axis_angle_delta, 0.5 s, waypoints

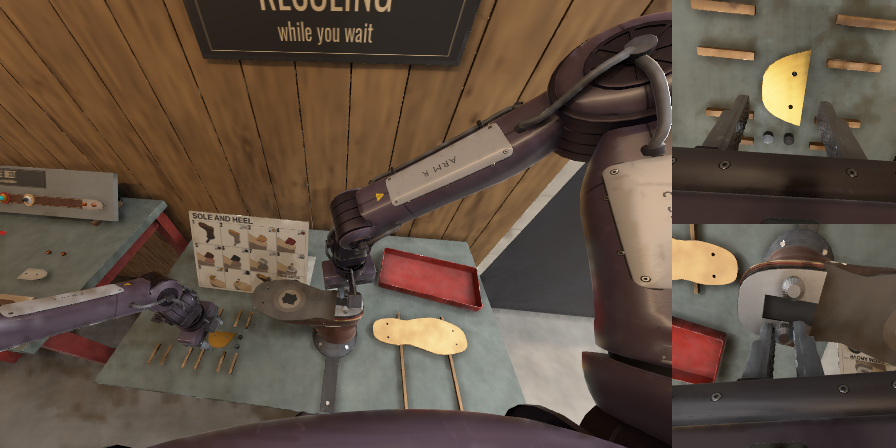R 389 -51 270, 0 0 -100, -9 100 0, 16. L 382 360 56, 0 0 -100, 99 -17 0, 62. Base. Camera 134 -4 801, 68 -5 -74, -7 -100 0

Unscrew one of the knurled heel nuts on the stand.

right position: 0.1 0.1 0.0; rotation: 0.00 0.00 1.00 62.8; gripper: 0.0
left position: 0.0 0.0 0.0
base: 0.0 0.0 0.0
